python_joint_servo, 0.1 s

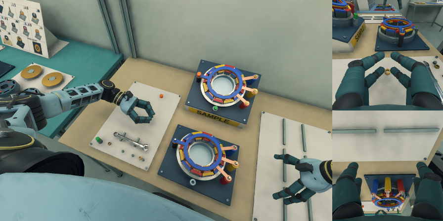R joints 77 86 -103 123 -93 60 35, 351 -290 987, 0 26 -97, -100 1 0, 112, tips 19 -66 132, 19 66 131, -19 66 131, -19 -66 131. L joints 32 57 -62 69 145 -74 -28, 417 227 951, -6 -94 -35, -100 6 0, 11, tips 18 13 131, 19 -14 131, -19 -14 131, -19 14 131. Torso joints 843. Base. Camera 118 27 1531, 51 21 -83, 38 -93 0
right.servo_j([1.345, 1.497, -1.790, 2.148, -1.615, 1.051, 0.616])
right.gripper.move(0.112)
right.move_thumb(0.019, -0.066, 0.132)
right.move_index(0.019, 0.066, 0.131)
right.move_middle(-0.019, 0.066, 0.131)
right.move_ring(-0.019, -0.066, 0.131)
left.servo_j([0.561, 0.989, -1.084, 1.199, 2.535, -1.298, -0.492])
left.gripper.move(0.011)
left.move_thumb(0.018, 0.013, 0.131)
left.move_index(0.019, -0.014, 0.131)
left.move_middle(-0.019, -0.014, 0.131)
left.move_ring(-0.019, 0.014, 0.131)
torso.move(0.843)
base.move(0.000, 0.000, 0.000)

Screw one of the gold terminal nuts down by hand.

right.move_index(0.019, 0.066, 0.132)
right.move_middle(-0.019, 0.066, 0.132)
right.move_ring(-0.019, -0.067, 0.131)
left.servo_j([0.570, 1.030, -1.072, 1.320, 2.533, -1.243, -0.420])
left.move_thumb(0.018, 0.014, 0.131)
left.move_ring(-0.019, 0.013, 0.131)
